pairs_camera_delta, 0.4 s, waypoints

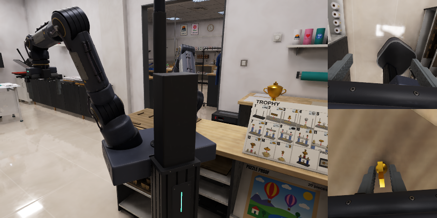R 90 66 1475, 18 95 26, 0 27 -96, 26. L -543 -69 914, 0 96 27, 57 -22 79, 110. Base. Camera 1361, 0 -96 -27

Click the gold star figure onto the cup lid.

R: position x=+1 y=+0 z=+0 grip=-23 | L: position x=+0 y=+0 z=+0 | base forward=+0 left=+0 turn_left=+0.0
